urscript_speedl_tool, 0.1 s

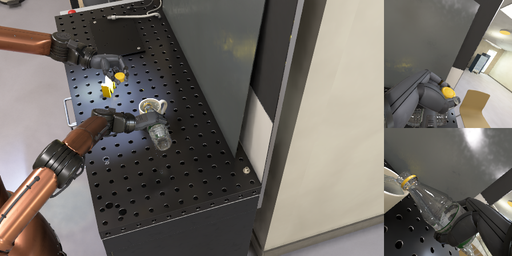R -114 1141 1003, 47 87 17, 82 -50 27, 32, tips 12 11 103, 21 59 105, 2 53 106, -10 60 102. L -204 887 967, 51 29 -81, -84 0 -54, 8, tips 15 -22 103, 14 -46 104, 5 -39 51, -8 -37 46. Camera 1260, 0 75 66, 100 0 0

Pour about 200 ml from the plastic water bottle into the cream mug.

speedl(in_tool([0.000, 0.000, 0.000, 0.00, 0.03, 0.02]), a=5) # right
rq_move(201) # right
set_thumb([0.000, 0.000, 0.000]) # right
set_index([0.000, 0.000, 0.000]) # right
set_middle([0.000, 0.000, 0.000]) # right
set_ring([0.000, 0.000, 0.000]) # right
speedl(in_tool([0.000, 0.000, 0.000, 0.00, 0.00, 0.00]), a=5) # left
rq_move(254) # left
set_thumb([0.000, 0.000, 0.000]) # left
set_index([0.000, 0.000, 0.000]) # left
set_middle([0.000, 0.000, 0.000]) # left
set_ring([0.000, 0.000, 0.000]) # left
